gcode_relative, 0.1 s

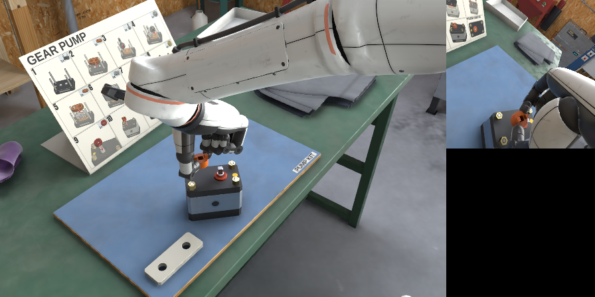R 595 -93 138, 1 1 -100, 7 -100 -1, 13, tips 25 42 154, 25 88 156, 9 64 89, -14 61 80, -31 60 72. Base. Camera 199 396 708, 44 -62 -64, -82 -58 0

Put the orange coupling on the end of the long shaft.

G91 G1 X-7.2 Y-6.9 Z-1.3 A0.0 B-0.1 C-1.6 S0.0
